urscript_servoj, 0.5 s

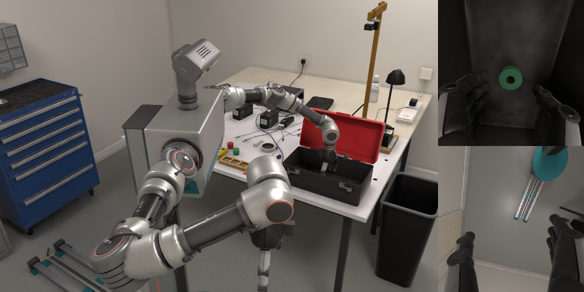R joints 49 93 -22 107 -80 115 107, 358 -514 507, 0 0 -100, 0 100 0, 126, tips 0 -75 145, 23 74 147, 0 74 147, -23 74 147. L joints 71 57 -108 53 -79 56 -118, 567 560 73, 1 3 -100, -39 -92 -4, 75, tips 0 47 145, 23 -45 146, 0 -46 147, -23 -46 147. Torso joints 802. Base. Camera 410 -1140 1167, -20 85 -49, 98 20 -5
servoj([0.8508, 1.6261, -0.3898, 1.8619, -1.3915, 1.9997, 1.8680]) # right
rq_move(0) # right
set_thumb([0.000, -0.075, 0.145]) # right
set_index([0.023, 0.074, 0.147]) # right
set_middle([0.000, 0.074, 0.147]) # right
set_ring([-0.023, 0.074, 0.147]) # right
servoj([1.2313, 0.9892, -1.8825, 0.9205, -1.3807, 0.9690, -2.0572]) # left
rq_move(104) # left
set_thumb([0.000, 0.047, 0.145]) # left
set_index([0.023, -0.045, 0.146]) # left
set_middle([0.000, -0.046, 0.147]) # left
set_ring([-0.023, -0.046, 0.147]) # left
set_torso([0.802])
set_base([0.000, 0.000, 0.0000])

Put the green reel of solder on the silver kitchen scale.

servoj([0.8504, 1.6286, -0.3914, 1.8620, -1.3901, 1.9971, 1.8666]) # right
servoj([1.1387, 0.9344, -1.8586, 0.8075, -1.3316, 0.9174, -2.1282]) # left
rq_move(122) # left
set_thumb([0.000, 0.041, 0.145]) # left
set_index([0.023, -0.041, 0.146]) # left
set_middle([0.000, -0.043, 0.147]) # left
set_ring([-0.023, -0.041, 0.147]) # left
set_base([0.000, 0.000, 0.0004])
